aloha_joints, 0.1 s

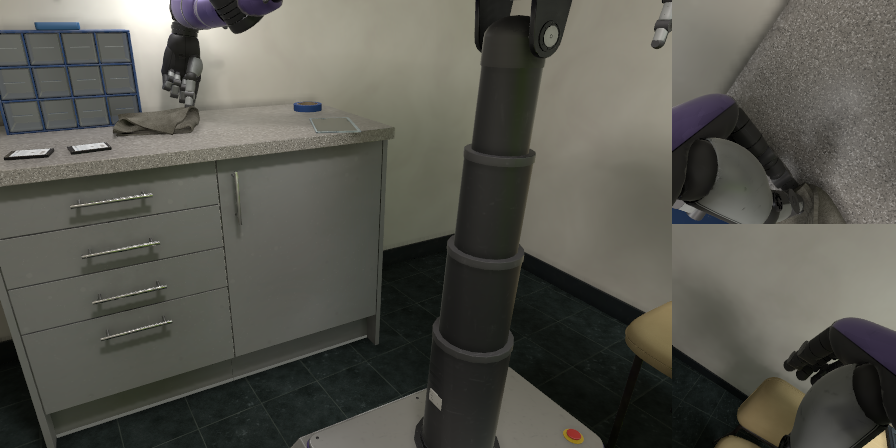R joints 65 3 -61 109 28 -117 72, 660 75 1198, 0 0 -100, 100 0 0, 168, tips 26 -19 216, 37 182 218, 7 183 219, -22 184 213, -49 181 180. L joints -56 42 95 49 43 -94 -14, -338 1106 963, -26 -60 -76, -6 -77 63, 0, tips 26 -66 218, 29 -90 220, 11 -79 110, -18 -75 98, -39 -73 89. Torso joints 628. Camera -663 -636 1231, 43 82 -39, 89 -46 0
[-0.976, 0.730, 1.665, 0.858, 0.758, -1.648, -0.247, 0.00, 0.026, -0.066, 0.218, 0.029, -0.090, 0.220, 0.011, -0.079, 0.110, -0.018, -0.075, 0.098, -0.039, -0.073, 0.089, 1.135, 0.054, -1.067, 1.902, 0.491, -2.045, 1.251, 1.00, 0.026, -0.019, 0.216, 0.037, 0.182, 0.218, 0.007, 0.183, 0.219, -0.022, 0.184, 0.213, -0.049, 0.181, 0.180, 0.628]

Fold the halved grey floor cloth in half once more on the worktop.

[-0.970, 0.729, 1.660, 0.868, 0.757, -1.653, -0.239, 0.00, 0.030, -0.103, 0.204, 0.036, -0.054, 0.204, 0.011, -0.079, 0.109, -0.017, -0.075, 0.098, -0.038, -0.073, 0.089, 1.135, 0.054, -1.067, 1.902, 0.491, -2.044, 1.251, 1.00, 0.026, -0.018, 0.216, 0.037, 0.182, 0.218, 0.007, 0.183, 0.219, -0.022, 0.184, 0.213, -0.049, 0.181, 0.180, 0.628]
